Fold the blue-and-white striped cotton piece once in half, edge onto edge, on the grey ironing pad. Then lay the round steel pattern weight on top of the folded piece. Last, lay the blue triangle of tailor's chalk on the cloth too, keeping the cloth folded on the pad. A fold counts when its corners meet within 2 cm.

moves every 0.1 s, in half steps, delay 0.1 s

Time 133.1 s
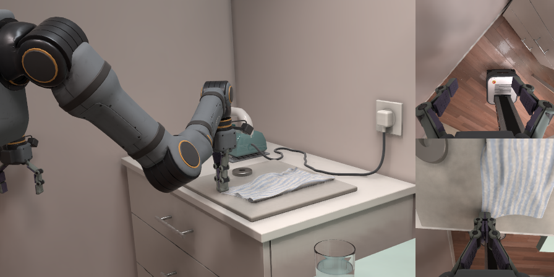C514 R505612573500600500555500416000e481575498 L360624619500600500597500475106e340584542

hold
R498498500
R498496504
R497496510
R498496516500500498500
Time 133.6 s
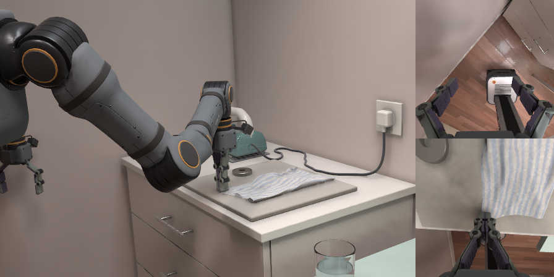C514 R505612574500600500555500416000e480575499 L360624619500600500597500475106e340584542

R498498516
R499498512
R500502504
R500502502
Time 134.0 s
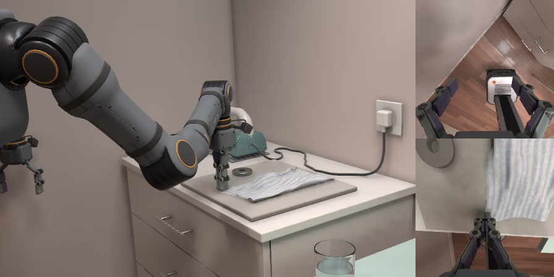C514 R505612577500600500555500416000e479575502 L360624619500600500597500475106e340584542

R498504500
hold
R498506498
R496506498
R492506495
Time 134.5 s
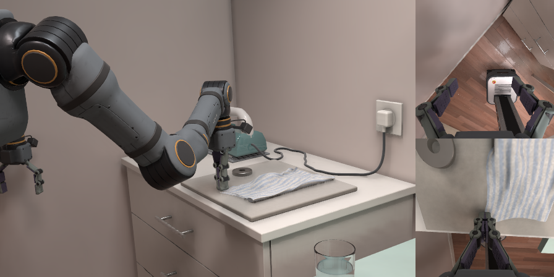C514 R505612577501600500555500416000e478575502 L360624619500600500597500475106e340584542

R491506493
R491506493
R491506491
hold
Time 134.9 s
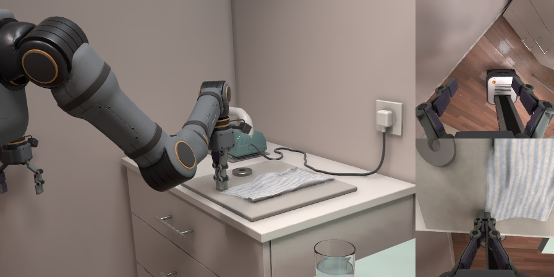C514 R504612576501600500555500417000e478576501 L360624619500600500597500475106e340584542

hold
hold
hold
R493506493498502504500
R491508491
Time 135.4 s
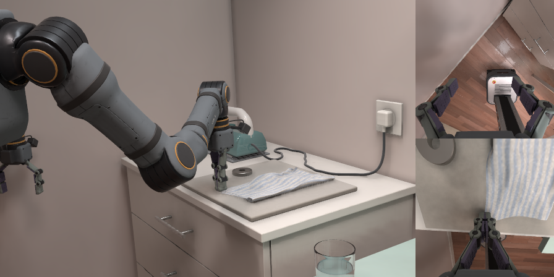C514 R504612576501600500555500416000e478576501 L360624619500600500597500475106e340584542

R491508491
R491508491
R493508491
R495506491
